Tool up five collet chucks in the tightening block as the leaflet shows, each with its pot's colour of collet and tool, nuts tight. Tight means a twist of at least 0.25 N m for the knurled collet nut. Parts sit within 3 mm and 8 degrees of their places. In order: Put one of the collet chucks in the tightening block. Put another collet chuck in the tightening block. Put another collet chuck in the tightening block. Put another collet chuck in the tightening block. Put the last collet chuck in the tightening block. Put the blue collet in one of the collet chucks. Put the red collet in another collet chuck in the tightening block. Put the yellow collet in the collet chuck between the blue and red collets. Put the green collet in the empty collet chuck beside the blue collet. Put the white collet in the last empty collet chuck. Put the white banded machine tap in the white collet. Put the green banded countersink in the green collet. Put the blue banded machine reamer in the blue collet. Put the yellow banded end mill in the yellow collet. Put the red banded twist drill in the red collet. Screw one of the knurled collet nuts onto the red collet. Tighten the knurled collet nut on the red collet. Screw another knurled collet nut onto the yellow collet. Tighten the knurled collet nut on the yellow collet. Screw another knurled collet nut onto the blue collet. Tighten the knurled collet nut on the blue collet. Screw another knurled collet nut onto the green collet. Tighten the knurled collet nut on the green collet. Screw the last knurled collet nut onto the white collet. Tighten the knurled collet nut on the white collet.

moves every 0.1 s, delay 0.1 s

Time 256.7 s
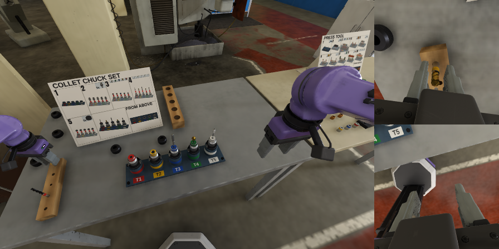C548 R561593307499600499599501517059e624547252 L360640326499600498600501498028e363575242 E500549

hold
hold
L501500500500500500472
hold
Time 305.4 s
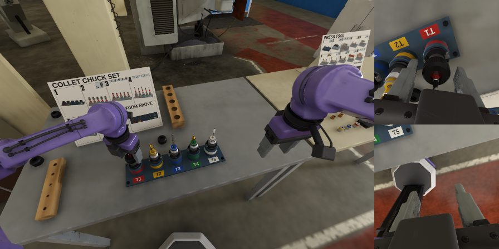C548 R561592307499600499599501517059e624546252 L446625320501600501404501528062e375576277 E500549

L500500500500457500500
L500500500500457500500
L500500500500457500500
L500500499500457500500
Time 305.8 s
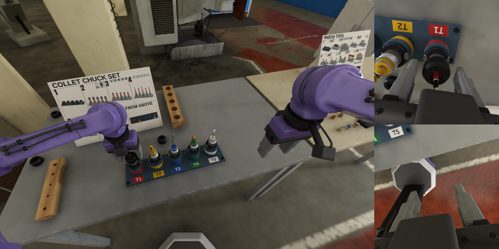C548 R561592307499600499599501517059e624546252 L446625320500600502403501477062e374573277 E500549

L500500499500457500500
L500499499500457500500
L500500500500456500500
L500500500500456500500
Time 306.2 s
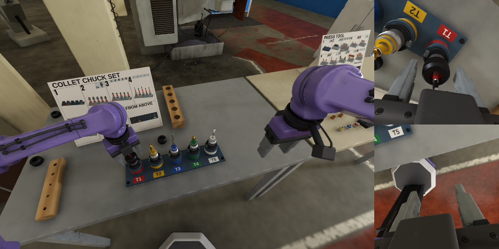C548 R561592307499600499599501517059e624546252 L446625320499600502423501436062e374571277 E500549

L500500500500457500500
L500500500500457500500
L500500500500464500500
L500499500500476500500
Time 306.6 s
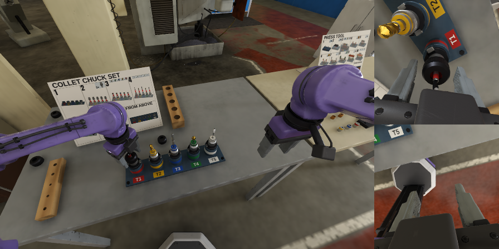C548 R561592307499600499599501517059e624546252 L447625320499600501461501408062e374568277 E500549

hold
hold
hold
hold
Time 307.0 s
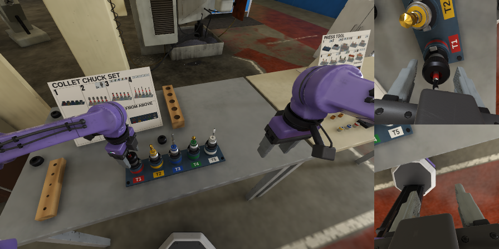C548 R561592307499600499599501517059e624546252 L447625321498600501481501402062e374567277 E500549

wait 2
L501500500500500500496
hold
L501500500500500500496
L500500500
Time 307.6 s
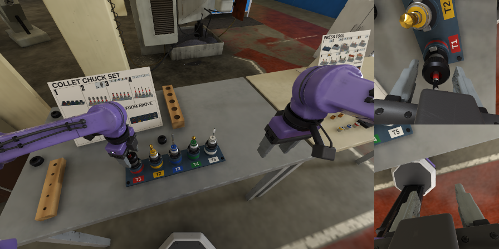C548 R561592307499600499599501517059e624546252 L447625321498600501481501402058e375567277 E500549

L500500500500500500496
hold
L500500500500500500496
hold
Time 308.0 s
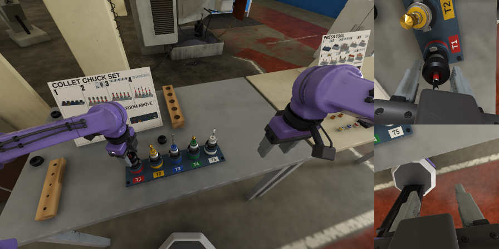C548 R561592307499600499599501517059e624546252 L447625321498600501481501402050e375567277 E500549

L500500500500500500496
hold
L500500500500500500496
hold
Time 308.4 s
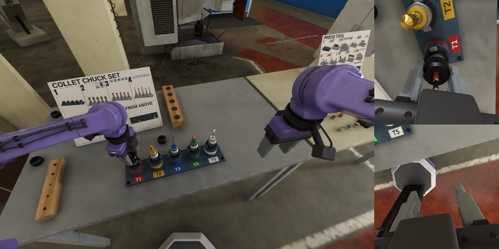C548 R561592307499600499599501517059e624546252 L447625321498600501481501402042e375567277 E500549

hold
hold
L500500500500500500496
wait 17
L499500500500509500500
L499500500500525500500
L499500500500540500500
L500500500500550500500
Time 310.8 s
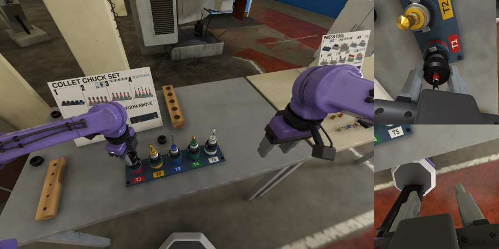C548 R561592307499600499599501517059e624546252 L447625321499600501473501404041e374567277 E500549

L500500500500554500500
L500500500500555500500
L500500500500556500500
L500500500500556500500
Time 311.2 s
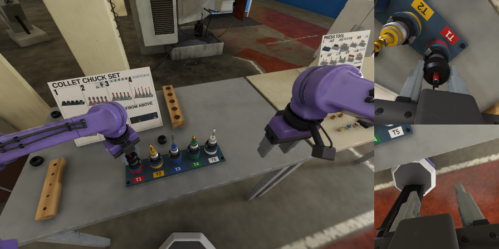C548 R561592307499600499599501517059e624546252 L447625320499600502427501431041e375568277 E500549

L500500500500556500500
L499500500500556500500
L499500500500556500500
L499500500500556500500
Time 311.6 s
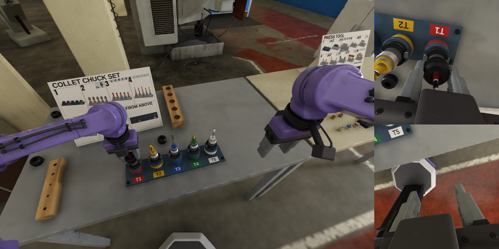C548 R561592307499600499599501517059e624546252 L446625320500600502401501484041e374569277 E500549

L499500500500556500500
L500500500500556500500
L500500500500556500500
L500500500500556500500
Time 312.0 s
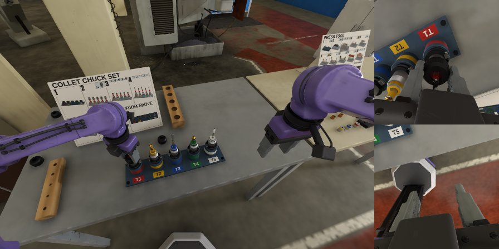C548 R561592307499600499599501517059e624546252 L445625320501600501410501543041e374570277 E500549

L500500500500556500500
L500500501500556500500
L500500501500549500500
L500500500500538500500
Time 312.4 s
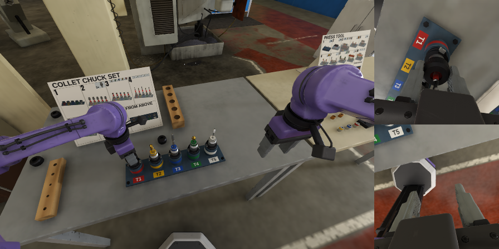C548 R561592307499600499599501517059e624546252 L445625321502600500450501586041e374572277 E500549

L500500500500527500500
L500500500500520500500
L500500500500517500500
L500500500500516500500
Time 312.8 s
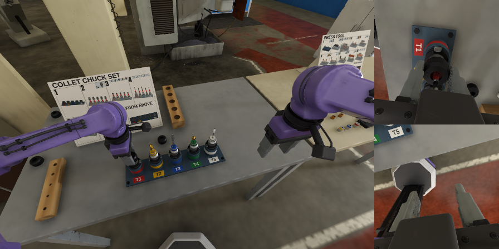C548 R561592307499600499599501517059e624546252 L445625321502600500481501598041e374572277 E500549

L500500500500516500500
L500500500500516500500
L500500500500516500500
L500500500500516500500
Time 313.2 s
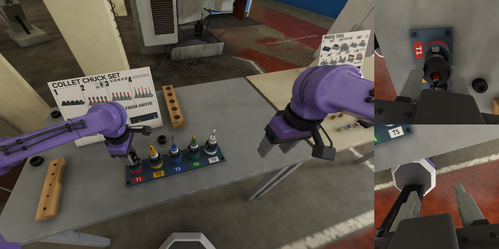C548 R561592307499600499599501517059e624546252 L445625321502600499501501600041e374573277 E500549

L500500500500515500500
L500500500500511500500
hold
hold
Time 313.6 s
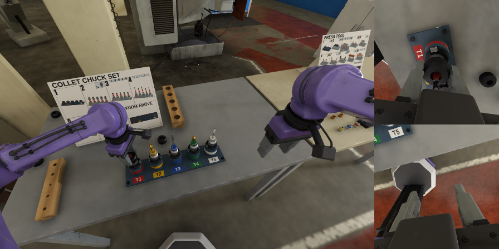C548 R561592307499600499599501517059e624546252 L445625321501600499516501599041e376584277 E500549

hold
hold
hold
L500500500500500500521
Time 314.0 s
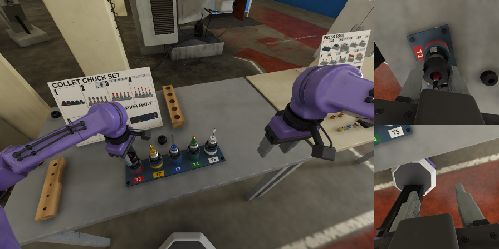C548 R561592307499600499599501517059e624546252 L445625321501600499519501598041e376586278 E500549

hold
hold
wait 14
L500500500500493500500
L500500500500481500500
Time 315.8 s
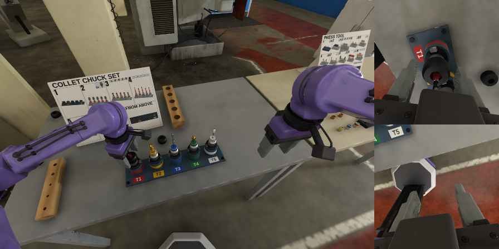C548 R561592307499600499599501517059e624546252 L445625321501600499519501598062e376586278 E500549

L500500500500469500500
L500500500500461500500
L501500499500458500500
L501500499500457500500
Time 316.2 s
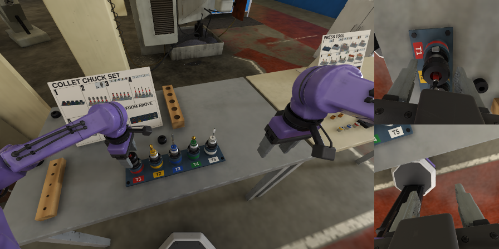C548 R561592307499600499599501517059e624546252 L445625321501600499494501600062e376584278 E500549

L501499500500457500500
L500499500500457500500
L500500500500456500500
L499500500500456500500
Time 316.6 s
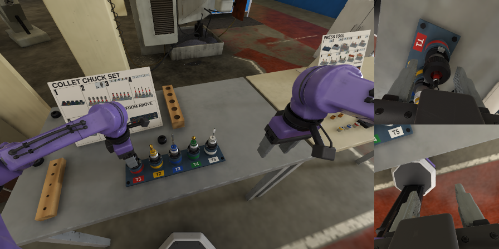C548 R561592307499600499599501517059e624546252 L446625321502600500455501589062e375581278 E500549

L500500500500457500500
L500500500500457500500
L500500500500457500500
L500500500500457500500
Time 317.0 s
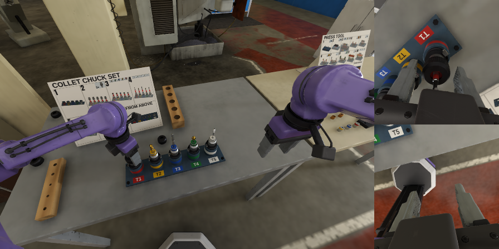C548 R561592307499600499599501517059e624546252 L446625320501600500416501554062e375578278 E500549

L500500500500457500500
L500499500501457500500
L500499500501457500500
L500500500500457500500
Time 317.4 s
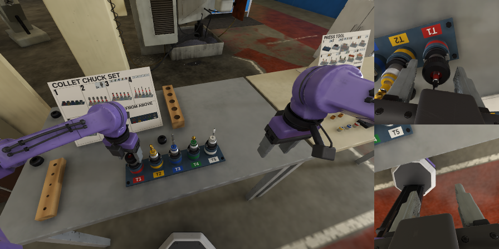C548 R561592307499600499599501517059e624546252 L446625320501600501401501511062e375575277 E500549

L500500500500457500500
L500500500500457500500
L500500499500457500500
L500500499500457500500
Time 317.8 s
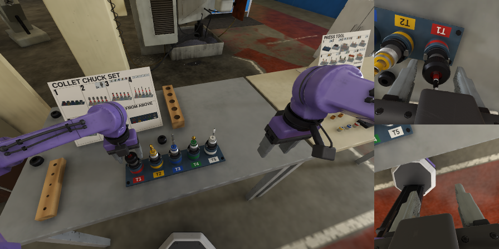C548 R561592307499600499599501517059e624546252 L446625320500600502406501465062e374573277 E500549

L500500500500457500500
L500500500500456500500
L500500501500456500500
L500499500500457500500
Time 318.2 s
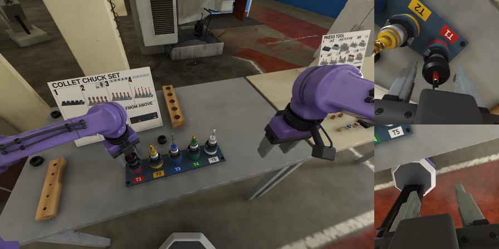C548 R561592307499600499599501517059e624546252 L446625320499600502432501427062e374570277 E500549

L500500500500457500500
L500500500500464500500
L500500500500476500500
hold
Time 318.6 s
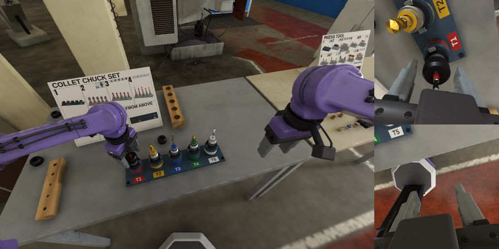C548 R561592307499600499599501517059e624546252 L447625321499600502471501404062e374568277 E500549

hold
hold
hold
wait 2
L501500500500500500496
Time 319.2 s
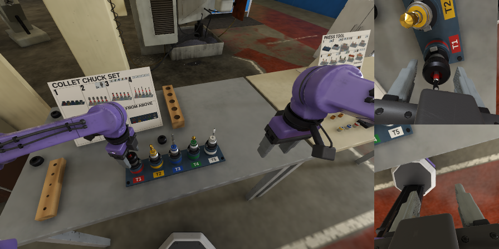C548 R561592307499600499599501517059e624546252 L447625321499600501481501402062e374567277 E500549

hold
L500500500500500500496
hold
L499499500500500500496
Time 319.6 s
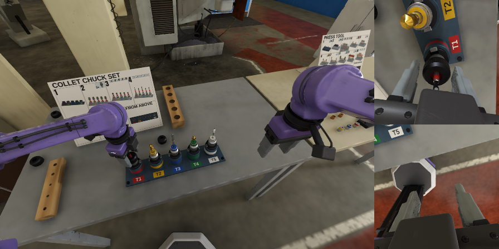C548 R561592307499600499599501517059e624546252 L447625321499600501481501402054e375567277 E500549

hold
L500500500500500500496
hold
L500500500500500500496
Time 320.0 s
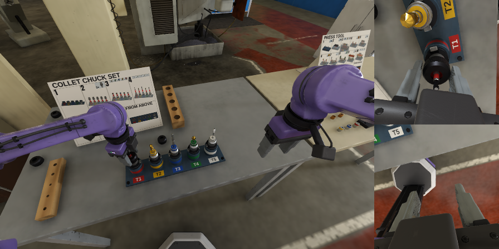C548 R561592307499600499599501517059e624546252 L447625321499600501481501402046e374567277 E500549

hold
L500500500500500500496
hold
L500500500500500500496
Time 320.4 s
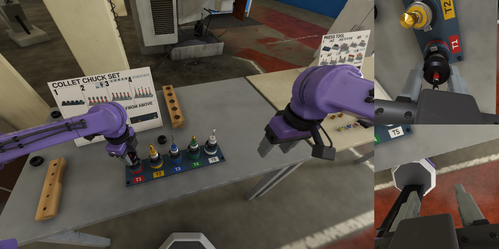C548 R561592307499600499599501517059e624546252 L447625321499600501481501402041e374567277 E500549

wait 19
L500500500500507500500
L500500500500519500500
L500500500500531500500
L500500500500538500500
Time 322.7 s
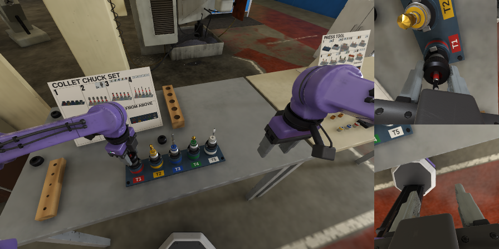C548 R561592307499600499599501517059e624546252 L447625321499600501475501403041e375567277 E500549

L500500500500541500500
L500500500500542500500
L500500500500543500500
L500500500500543500500
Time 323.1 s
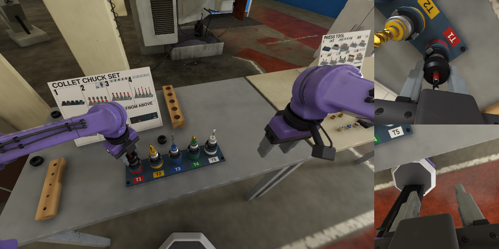C548 R561592307499600499599501517059e624546252 L447625321499600502438501421041e374568277 E500549

L500500500500543500500
L500500500500542500500
L500500500500542500500
L500500500500542500500
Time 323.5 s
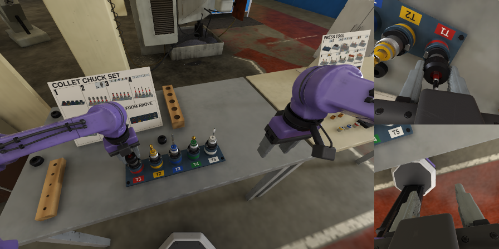C548 R561592307499600499599501517059e624546252 L446625320500600502410501457041e374569277 E500549

L500500500500536500500
L500500500500524500500
hold
hold
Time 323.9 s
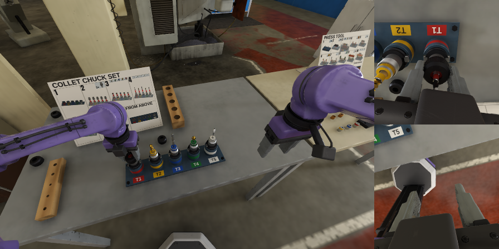C548 R561592307499600499599501517059e624546252 L446625320501600502400501495041e374569277 E500549

hold
hold
hold
L500500500500500500521e502480500
Le502474499
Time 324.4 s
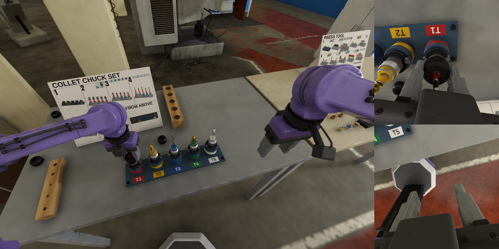C548 R561592307499600499599501517059e624546252 L446625320501600502400501499041e374570277 E500549

hold
hold
hold
hold
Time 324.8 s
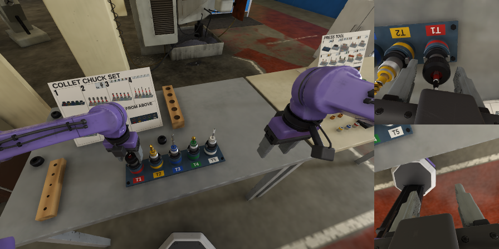C548 R561593307499600499599501517059e624546252 L446625320501600502400501499062e375564277 E500549

hold
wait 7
L500500499500500500496
hold
L500500500500500500496
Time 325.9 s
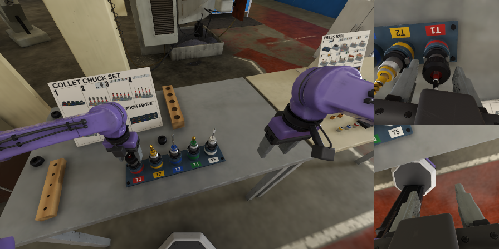C548 R561593307499600499599501517059e624547252 L446625320501600502400501499058e375564277 E500549

hold
L500500500500500500496
hold
L500500500500500500496
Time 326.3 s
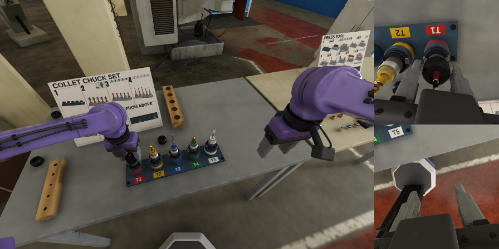C548 R561593307499600499599501517059e624547252 L446626320501600502400501499049e375564277 E500549

hold
L500499500500500500496
hold
L500500500500500500496
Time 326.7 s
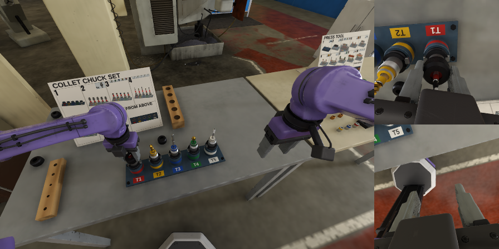C548 R561593307499600499599501517059e624547252 L446626320501600502400501499041e375564277 E500549

hold
L500500500500500500496
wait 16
L500500500500504500500
L500500500500510500500
L500500500500516500500
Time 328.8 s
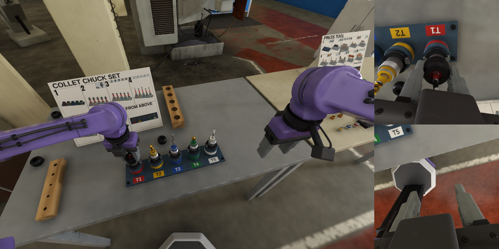C548 R561593307499600499599501517059e624547252 L446625320501600502400501501041e375563277 E500549

L500500500500519500500
L500500500500521500500
L500500500500521500500
L500500500500522500500
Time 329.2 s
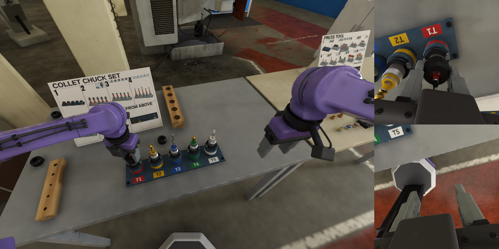C548 R561593307499600499599501517059e624547252 L446625320501600501402501520041e375564277 E500549

L500500500500522500500
L500500500500522500500
L500500500500522500500
L500500500500521500500
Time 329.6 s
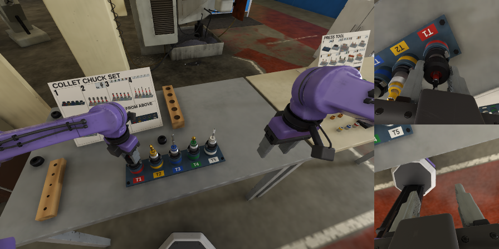C548 R561593307499600499599501517059e624547252 L446625320501600501408501540041e375564277 E500549

L500500500500521500500
L500500500500521500500
L500500500500522500500
L500500500500522500500
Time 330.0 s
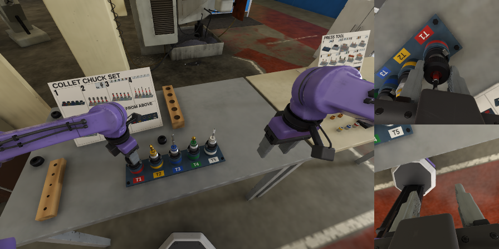C548 R561593307499600499599501517059e624547252 L446625321502600501422501562041e375565277 E500549

L500500500500522500500
L500500500500522500500
L500500500500522500500
L500500500500518500500
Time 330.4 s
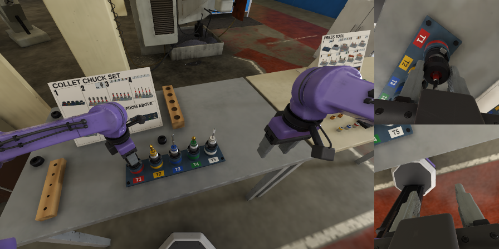C548 R561593307499600499599501517059e624547252 L446625321502600500436501577041e375565277 E500549

hold
hold
L500500500500502500500
hold
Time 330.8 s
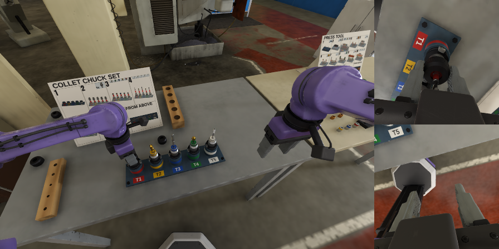C548 R561593307499600499599501517059e624547252 L445625321502600500449501586041e375566277 E500549

hold
hold
L500500500500500500521
hold
hold
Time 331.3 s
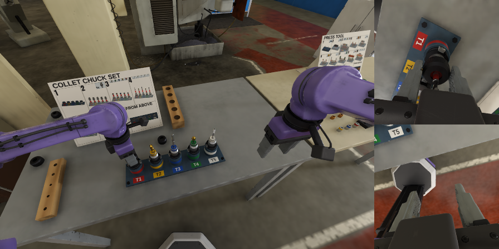C548 R561593307499600499599501517059e624547252 L445625321502600500449501586060e375566277 E500549

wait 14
L500500500500493500500
L500500500500481500500
L500500500500469500500
L500500500500461500500
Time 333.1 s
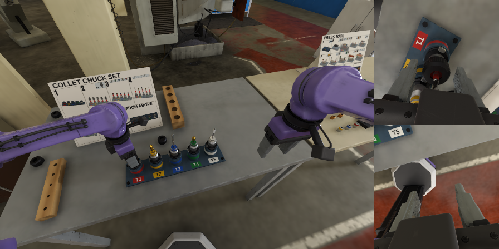C548 R561593307499600499599501517059e624547252 L445626321502600500444501583062e375566277 E500549

L500500500500458500500
L500500499500457500500
L500499500500457500500
L500500500500457500500
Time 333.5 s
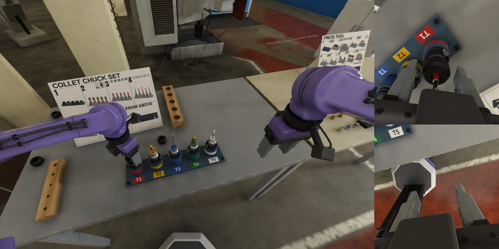C548 R561593307499600499599501517059e624546252 L446626321502600501418501557062e375563277 E500549

L500499500500457500500
L500500500500456500500
L500500500500457500500
L500500500500457500500
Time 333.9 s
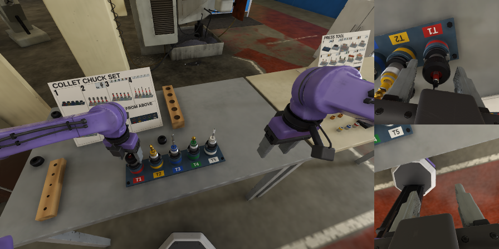C548 R561593307499600499599501517059e624546252 L446626320501600501400501509062e375561277 E500549

L500500500499457500500
L500500500499457500500
L501499500500456500500
L500500500500457501500
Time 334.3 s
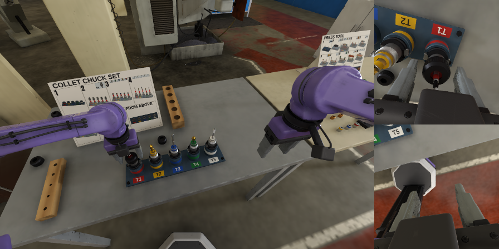C548 R561593307499600499599501517059e624546252 L446626320501600501407501463062e376558276 E500549

L500500500500457501500
L500500500500457500500
L500500500500457500500
L500499500500457500500
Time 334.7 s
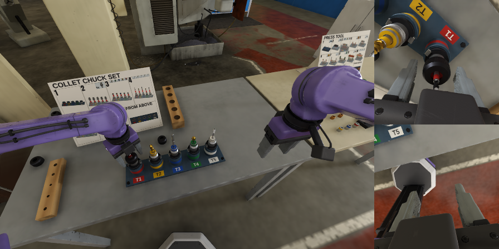C548 R561593307499600499599501517059e624546252 L447626321499600501434501425062e377555277 E500549

L500499499500457500500
L500500499500457500500
L500500500500457500500
L500500500500457500500
